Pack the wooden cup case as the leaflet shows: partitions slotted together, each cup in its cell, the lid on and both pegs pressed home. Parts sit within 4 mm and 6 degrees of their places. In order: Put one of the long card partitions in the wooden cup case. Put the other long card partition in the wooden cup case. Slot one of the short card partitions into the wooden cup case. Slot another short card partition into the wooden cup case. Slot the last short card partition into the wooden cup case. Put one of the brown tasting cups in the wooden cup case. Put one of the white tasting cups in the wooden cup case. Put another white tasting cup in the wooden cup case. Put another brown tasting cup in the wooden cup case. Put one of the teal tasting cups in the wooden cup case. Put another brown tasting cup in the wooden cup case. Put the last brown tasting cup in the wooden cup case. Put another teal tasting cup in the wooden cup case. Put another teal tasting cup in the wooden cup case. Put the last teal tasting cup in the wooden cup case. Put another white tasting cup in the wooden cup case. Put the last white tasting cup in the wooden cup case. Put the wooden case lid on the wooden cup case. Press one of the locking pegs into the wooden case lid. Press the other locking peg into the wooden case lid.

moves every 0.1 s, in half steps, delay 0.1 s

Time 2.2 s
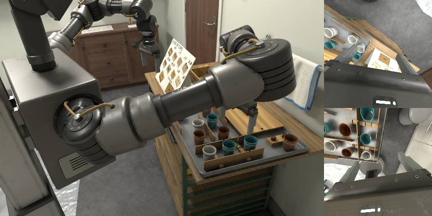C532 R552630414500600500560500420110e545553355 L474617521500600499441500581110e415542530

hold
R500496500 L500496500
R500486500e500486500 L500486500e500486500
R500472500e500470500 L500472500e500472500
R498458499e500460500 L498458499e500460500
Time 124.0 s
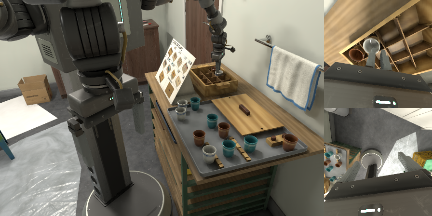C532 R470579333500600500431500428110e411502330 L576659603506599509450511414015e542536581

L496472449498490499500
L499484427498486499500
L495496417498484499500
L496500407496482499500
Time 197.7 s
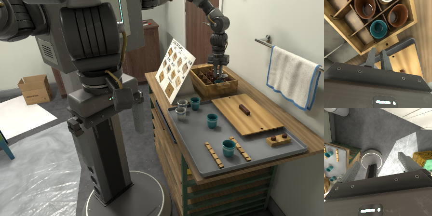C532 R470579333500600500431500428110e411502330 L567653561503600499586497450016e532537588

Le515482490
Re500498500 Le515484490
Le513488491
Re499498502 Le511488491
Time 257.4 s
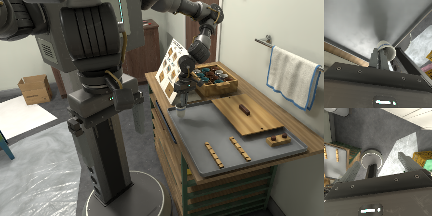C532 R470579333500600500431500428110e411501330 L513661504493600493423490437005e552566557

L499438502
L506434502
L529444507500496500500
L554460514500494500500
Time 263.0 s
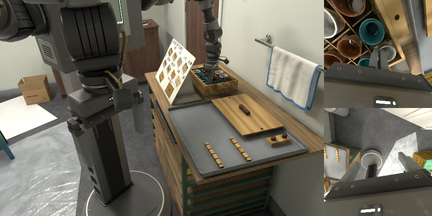C532 R470579333500600500431500428110e411501330 L558668573495599491450490414014e543538579

L500500500
hold
hold
hold
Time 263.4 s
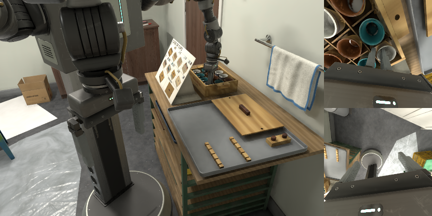C532 R470579333500600500431500428110e411501330 L558668573495599491450490414015e543538579

hold
L500492500
L500480500
L499470502
L500464500
L500458500
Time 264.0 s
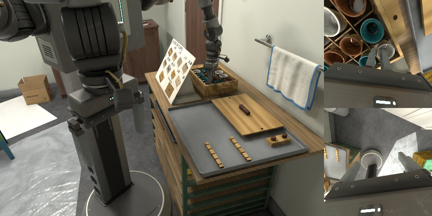C532 R470579333500600500431500428110e411501330 L558665573495599491450490414015e542535580

L500454494500502500500
L506454479501506498500
L515458463501512498503
L522472446501516498500
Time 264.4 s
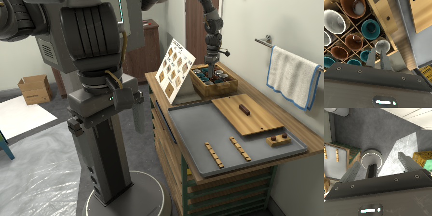C532 R470579333500600500431500428110e411501330 L559654570496600492447491416015e539526583

L529488431502520499503
L532498422502524499500
L532498420501524498500
L533496418501524496500
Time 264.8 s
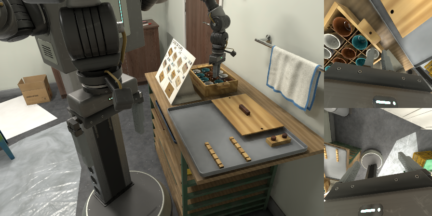C532 R470579333500600500431500428110e411501330 L564651558496600493436493423020e541528581

L534496420503524497505
L531498424503524497500
L530498427501522498500
L528500433501520498500
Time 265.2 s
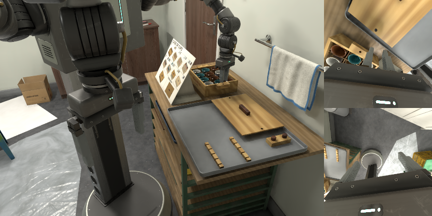C532 R470579333500600500431500428110e411501330 L571651540498600495423495436025e546536576

L530500434503520497503e531528459
L527500437502518499500
L526498439501518498500
L522500446502518499500
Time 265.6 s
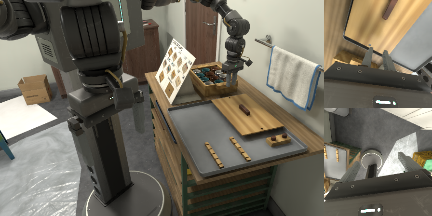C532 R470579333500600500431500427110e411500330 L578650526499600496414497448028e552543568

L524498447502516499503
L523498451502514499500
L522498454501514498500
L519500456501514498500
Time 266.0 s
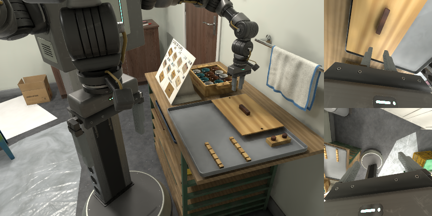C532 R470579333500600500431500428110e411500330 L583650515499600498409498459031e557548559

L517500457502512499503
L516500461502512499500
L516500467501510498500
L513504470501510498500
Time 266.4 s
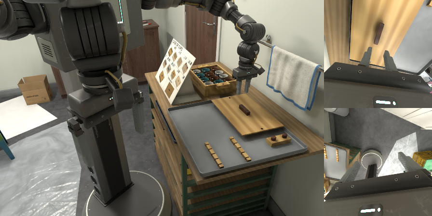C532 R470579333500600500431500428110e411500330 L587650505500600499405500468034e561551551

L509510476500508500500
L507516483500506500500
L505520491
L502520499
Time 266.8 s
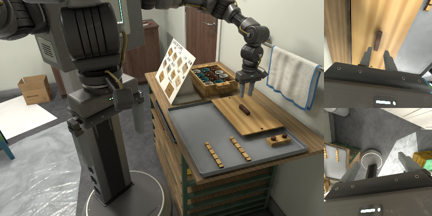C532 R470579333500600500431500428110e411500330 L589652500500600499403500474034e562554546

L500518500
L500514500
L498510499
L498506499
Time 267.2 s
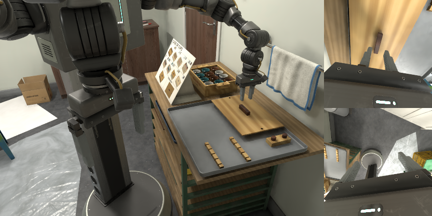C532 R470579333500600500431500428110e411500330 L590656500500600499403500474034e562556544

L500502500
hold
hold
L500510500
L500522500
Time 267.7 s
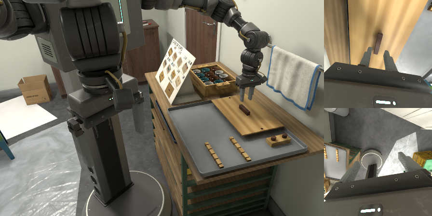C532 R470579333500600500431500428110e411500330 L589657500500600499403500475034e562556544

L500536500
L500546500500500500503
L500546500
L498538499
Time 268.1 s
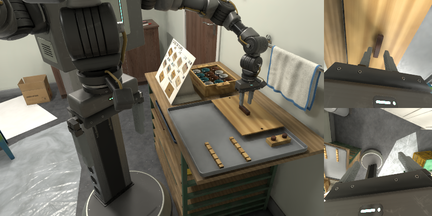C532 R470579333500600500431500428110e411500330 L590665500500600499403500475034e562560542

L499530502501500498496
L500524500
L500518500
L502514501500500500506
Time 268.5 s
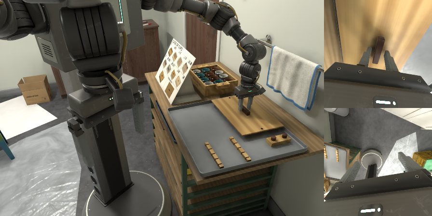C532 R470579333500600500431500428110e411500330 L589672500501600500403500475037e561564539

L500508500500500500514
hold
hold
L500498500500500500486
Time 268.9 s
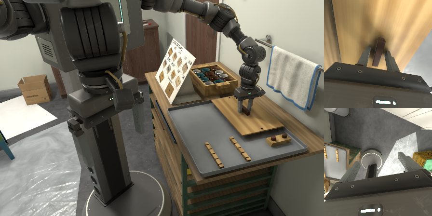C532 R470579333500600500431500428110e411500330 L590674500501600500403500475047e561566538

hold
L500500500
hold
hold
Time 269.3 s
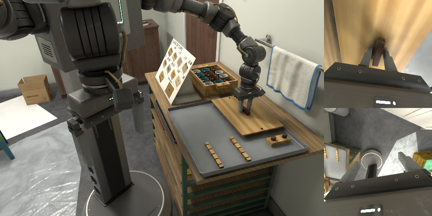C532 R470579333500600500431500428110e411500330 L590674500501600500403500475033e561566538

hold
L500500500500500500467
hold
hold
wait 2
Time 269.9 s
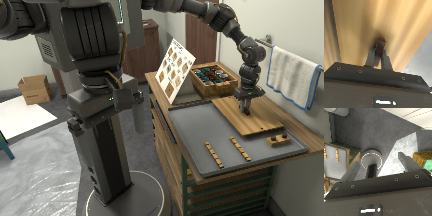C532 R470579333500600500431500428110e411500330 L590674500500600500403500475018e561566538

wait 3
L498490499
L498478499
L500468500
L500460500
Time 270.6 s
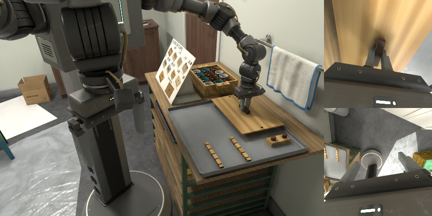C532 R470579333500600500431500428110e411500330 L590670500501600500403500475018e562563540

L498452499
L498446499
L502436501
L499434504
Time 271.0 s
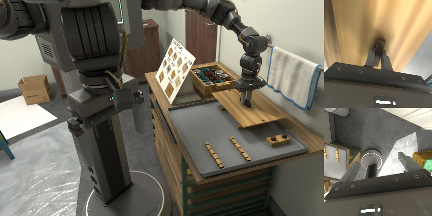C532 R470579333500600500431500428110e411500330 L589661500501600500403501475018e562559543

L493442523
L486456546
L481478563
L481494572
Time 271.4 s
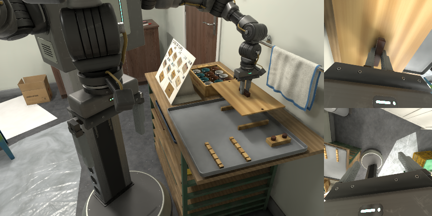C532 R470579333500600500431500428110e411500330 L588650506501600500403501475018e561552551

L480500575
L480500575
L480500573
L481498572
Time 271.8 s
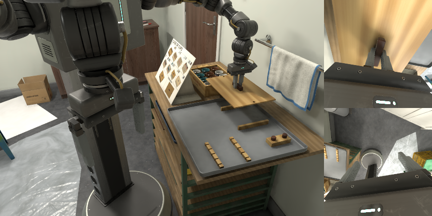C532 R470579333500600500431500427110e411500330 L584650523501600500403501475018e555546562

L481496572
L482496574
L482498576
L479500577
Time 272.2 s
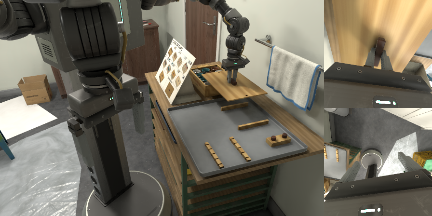C532 R470579333500600500431500428110e411500330 L580650538501600500403500475018e550540571

L477500577
L477498577
L478496575
Re499500502 L481496572e476478524
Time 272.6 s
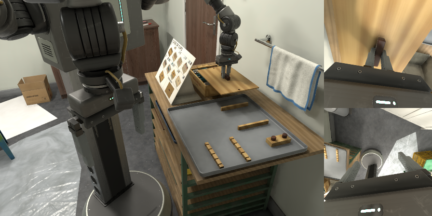C532 R470579333500600500431500428110e411500330 L575650555501600500403500475018e545533578

L483496570
L485496566
L483496564
L484496556
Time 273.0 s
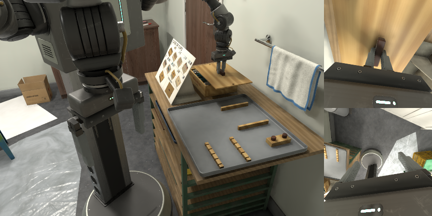C532 R470579333500600500431500428110e411500330 L571650570500600499403500475018e540528582

L484496556
L487498552
L486498548
L486498546
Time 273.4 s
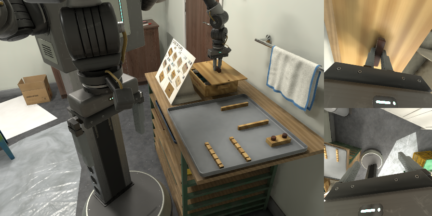C532 R470579333500600500431500428110e411500330 L568650582500600499403500475018e538525584

L489498543
L490498541
L489498536
L491498531
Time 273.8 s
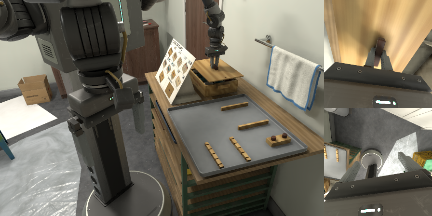C532 R470579333500600500431500428110e411500330 L566650591500600499403500474018e537524585

L493502525
L494508521
L494514513
L499514504
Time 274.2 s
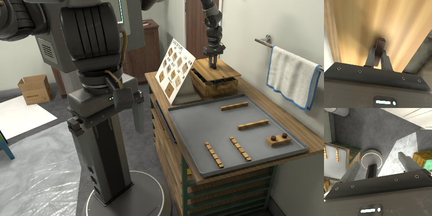C532 R470579333500600500431500428110e411500330 L565652596501600499403500475018e537525584

L500512500
L498510499
L498506499
hold
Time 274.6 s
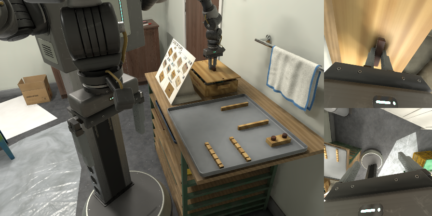C532 R470579333500600500431500428110e411500330 L564655596500600500403500474018e538528584

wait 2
L500498500
L500502500
L500506500
L501506502
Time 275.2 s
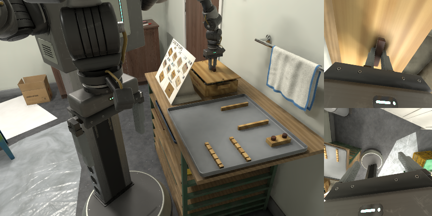C532 R470579333500600500431500428110e411500330 L565656596501600500403500474018e539528583

L501506502
L500506500
L500506500
L500504500
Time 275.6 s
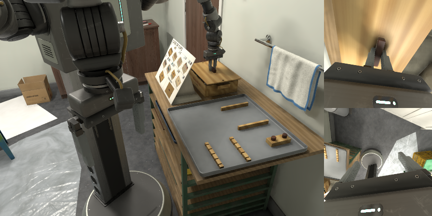C532 R470579333500600500431500428110e411500330 L565657597500600500403500475018e540530583

L498504499
L498506501
L499506502
L500508500
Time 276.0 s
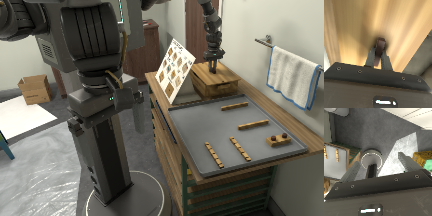C532 R470579333500600500431500428110e411500330 L565659597500600500403500474018e540532582

L500508500
L500506500
L499504498
L499504498
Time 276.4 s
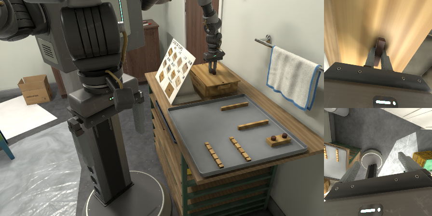C532 R470579333500600500431500428110e411500330 L565661597500600500403500475018e541534581

hold
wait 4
L498500499
hold
hold
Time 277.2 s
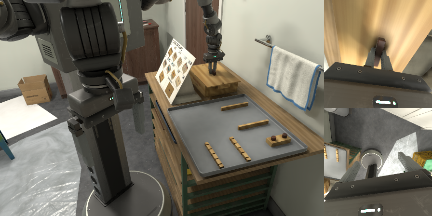C532 R470579333500600500431500428110e411500330 L565662597501600500403500474018e541534581

hold
L501500498
hold
L501500498500498500500
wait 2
L500498500500500500500
hold
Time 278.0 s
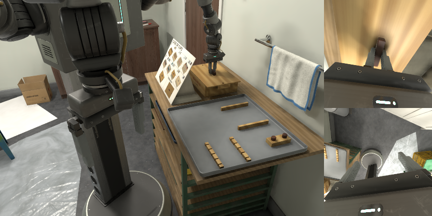C532 R470579333500600500431500427110e411500330 L565662597500600500403500474018e541534581

hold
hold
L500500500500500500515
hold
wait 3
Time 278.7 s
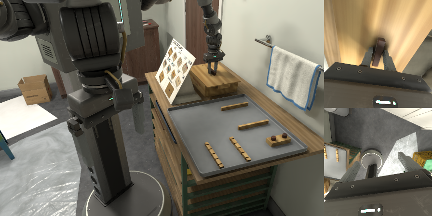C532 R470579333500600500431500428110e411500330 L565662597500600500403500474033e541535581

hold
L498490499
L498482499
L498472499
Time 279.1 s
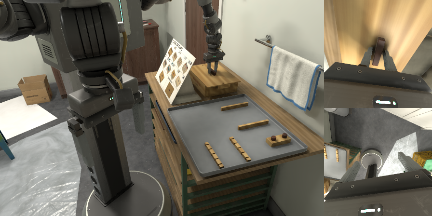C532 R470579333500600500431500428110e411500330 L565660597501600500403500474033e541533582

L500466500
L499458496
L505454485500498500500
L510464465500496500500
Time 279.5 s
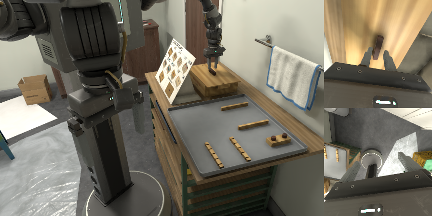C532 R470579333500600500431500428110e411500330 L565653596501600500404501474033e538527583

L518480445500494500500
L521492429499490502500
L523498421499490502500
L526504414500490500500
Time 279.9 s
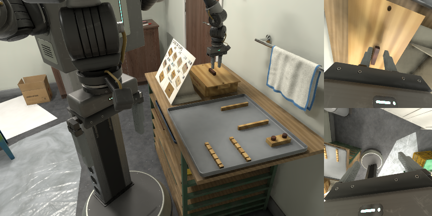C532 R470579333500600500431500428110e411500330 L569648583500600500405500468033e537524584

L524506413500488500500
L524506411500488500500
L527504410500488500500
L527504408500488500500
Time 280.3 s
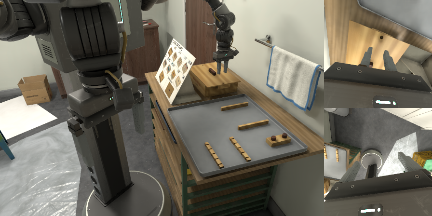C532 R470579333500600500431500428110e411500330 L574650564500600500408500460033e541528581

L525504409500488500500
L525504409500488500500
L524504411500488500500
L525504407500488500500
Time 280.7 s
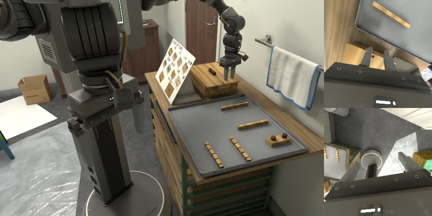C532 R470579333500600500431500428110e411500330 L580650545501600500412500452033e547536576

L525502407500488500500
L527504408500486500500
L527508408500486500500e537536438
L523508407500486500500
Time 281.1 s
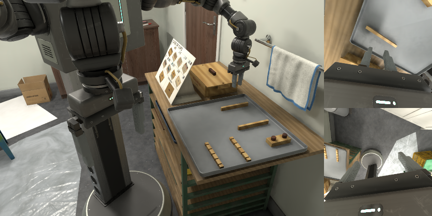C532 R470579333500600500431500428110e411500330 L586652522500600500418500442033e556548562

L524506405500486500500
L523508407502486501500
L526506405501486498500
L524508411501486498500
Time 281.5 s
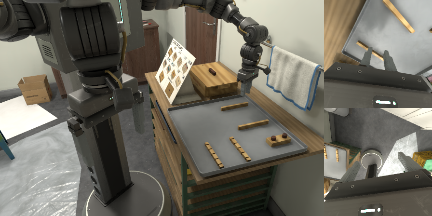C532 R470579333500600500431500428110e411500330 L591653504500600500424500435033e561553550

L521508414500486500500
L518506420500486500500
L517504422500486500500
L518504424500488500500
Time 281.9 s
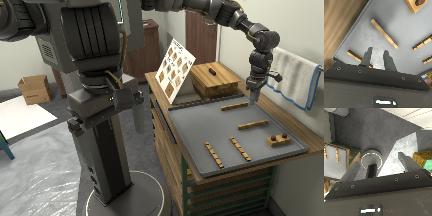C532 R470579333500600500431500428110e411500330 L596655484500600500432500426033e566560529

L517506428501490498500
L515506434501490498500
L515506436500490500500
L517506436500490500500
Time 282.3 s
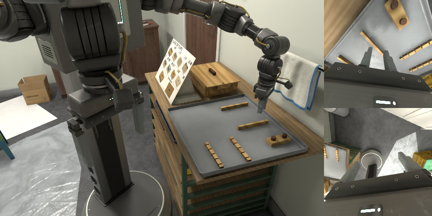C532 R470579333500600500431500428110e411500330 L599656471500600500438500422033e567562517

L519506437501490498500
L515506442501490498500
L513506448500492500500
L512506451500492500500
